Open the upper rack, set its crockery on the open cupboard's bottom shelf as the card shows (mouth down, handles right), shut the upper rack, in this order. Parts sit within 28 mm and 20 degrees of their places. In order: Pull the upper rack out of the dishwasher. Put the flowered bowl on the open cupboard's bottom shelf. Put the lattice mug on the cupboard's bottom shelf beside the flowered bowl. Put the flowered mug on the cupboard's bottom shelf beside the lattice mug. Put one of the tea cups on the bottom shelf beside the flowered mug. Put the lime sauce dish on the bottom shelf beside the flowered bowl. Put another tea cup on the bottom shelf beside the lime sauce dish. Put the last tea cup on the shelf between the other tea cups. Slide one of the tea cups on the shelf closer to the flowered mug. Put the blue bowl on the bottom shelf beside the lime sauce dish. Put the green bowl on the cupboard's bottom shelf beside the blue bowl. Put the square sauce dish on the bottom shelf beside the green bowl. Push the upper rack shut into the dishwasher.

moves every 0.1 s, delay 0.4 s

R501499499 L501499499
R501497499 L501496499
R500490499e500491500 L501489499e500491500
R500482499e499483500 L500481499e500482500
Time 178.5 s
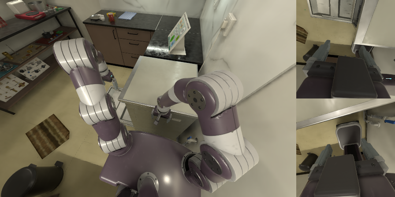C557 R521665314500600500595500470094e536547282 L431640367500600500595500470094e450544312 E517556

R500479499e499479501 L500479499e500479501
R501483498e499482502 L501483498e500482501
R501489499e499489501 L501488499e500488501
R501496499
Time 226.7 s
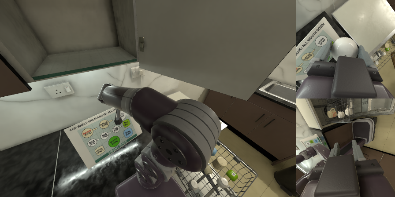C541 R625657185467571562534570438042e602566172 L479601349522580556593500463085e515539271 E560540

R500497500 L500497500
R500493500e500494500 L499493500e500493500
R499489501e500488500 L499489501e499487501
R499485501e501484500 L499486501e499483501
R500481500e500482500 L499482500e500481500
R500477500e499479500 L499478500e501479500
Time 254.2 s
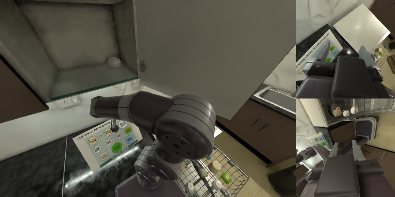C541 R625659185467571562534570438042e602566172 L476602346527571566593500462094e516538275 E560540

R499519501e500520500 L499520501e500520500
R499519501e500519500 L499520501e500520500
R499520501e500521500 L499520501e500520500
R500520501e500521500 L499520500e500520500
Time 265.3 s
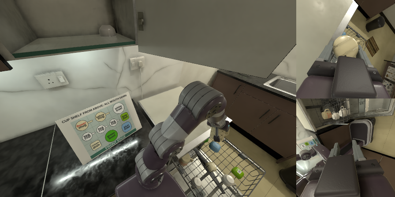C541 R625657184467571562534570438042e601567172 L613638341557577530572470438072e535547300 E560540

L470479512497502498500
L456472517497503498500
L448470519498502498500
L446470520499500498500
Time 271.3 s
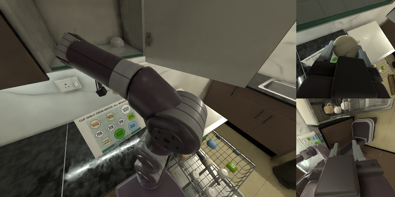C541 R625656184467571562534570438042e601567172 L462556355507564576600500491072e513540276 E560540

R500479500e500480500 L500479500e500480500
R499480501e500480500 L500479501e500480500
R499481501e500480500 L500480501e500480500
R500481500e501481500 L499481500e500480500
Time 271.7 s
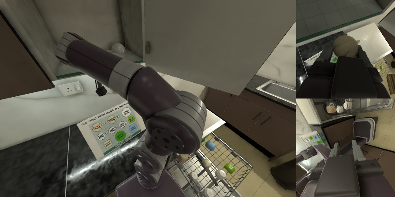C541 R625655184467571562535570438042e601567173 L462556355507564576600500491072e513540276 E560540

R500479500e500480500 L499479500e500480500
R499479500e500480500 L500479500e500480500
R499480500e500480500 L500480500e500480500
R500479500e500480500 L499479501e500480500
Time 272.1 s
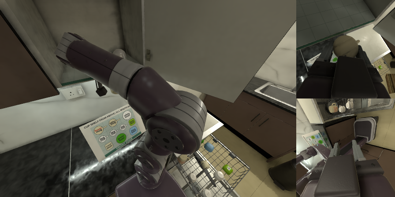C541 R625656185467571562534570438042e601567173 L462556355507564576600500491072e513540276 E560540

R500479501e500480500 L499479501e500480500
R500480501e500480500 L500480500e500480500
R499481500e500481500 L500481500e501480500
R499479500e500480500 L500479500e500480500
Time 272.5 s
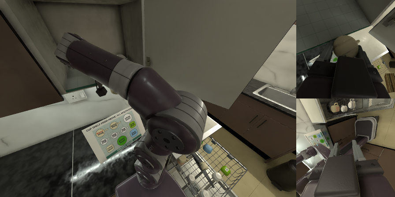C541 R625656184467571562534570438042e601567172 L462556355507564576600500491072e513540276 E560540

R500479500e500480500 L499479500e500480500
R500480501e500480500 L499479501e500480500
R500479501e500480500 L500479501e500480500
R500479500e500479500 L500479500e500480500
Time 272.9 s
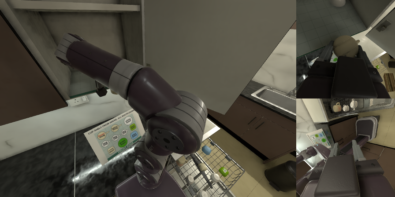C541 R625656184467571562534570438042e601568172 L462556355507564576600500491072e513540276 E560540

R499480500e500480500 L499479500e500480500
R499480500e500480500 L499480500e500480500
R500479500e500480500 L500480500e500480500
R500480501e500480500 L500479501e500480500
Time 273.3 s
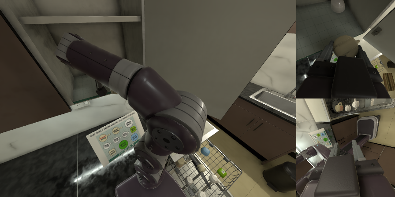C541 R625656185467571562535570438042e601567173 L462556355507564576600500491072e513540276 E560540

R500479501e500480500 L499479501e500480500
R499479500e500480500 L499479500e500480500
R499480500e500481500 L500480500e500480500
R500481501e501481500 L500480501e500480500
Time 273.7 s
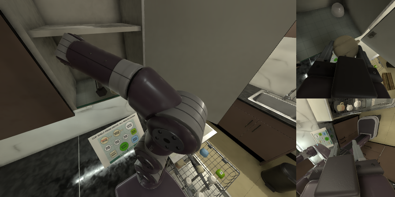C541 R625656184467571562534570438042e601567172 L462556355507564576600500491072e513540276 E560540

R500483501e502482499 L499482501e501480500
R499486500e502484499 L499486500e501481499
R500489500e501488499 L500489500e501486499
R500493500e500493500 L500492500e500493500
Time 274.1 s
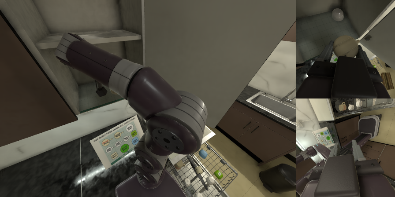C541 R625656184467571562534570438042e601568172 L462556355507564576600500491072e513540276 E560540

R499496501 Le500498500
hold
hold
R500498500
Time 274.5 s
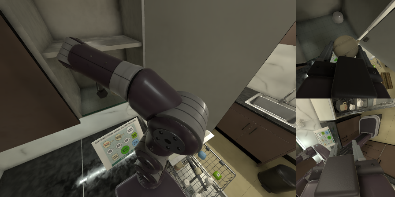C541 R625658184467571562534570438042e602568172 L462558355507564576600500491072e513539276 E560540

hold
hold
L497507500
L495518499
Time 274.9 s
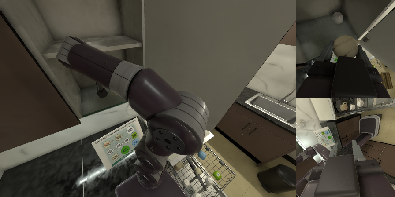C541 R625657185467571562534570438042e601567172 L462558355506564576600500491072e513539276 E560540

L492528498
L490535497500501500500
L489538496
L489539497499501499500
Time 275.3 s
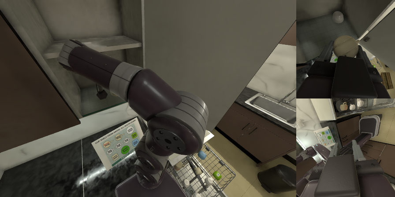C541 R625657185467571562534570438042e601567172 L461560355506564577600501491072e513539276 E560540

L487534502
L485527509
L483517520500500500500
L481506530
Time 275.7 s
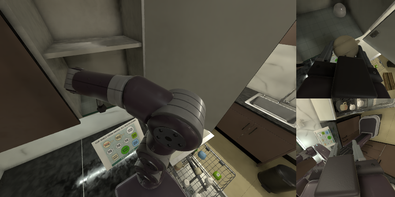C541 R625657184467571562534570438042e601567172 L457576354508564577599500490072e513538277 E560540

L480501535
L479499538
L479498539
L479498538
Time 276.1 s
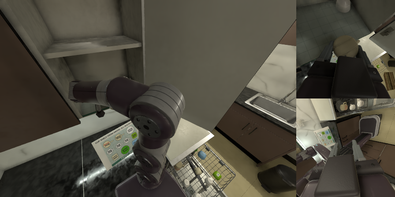C541 R625657185467571562534570438042e601567172 L450587360509564576599500489072e504537282 E560540

L479497537
R500500500 L480497538
L480498538
L479498538
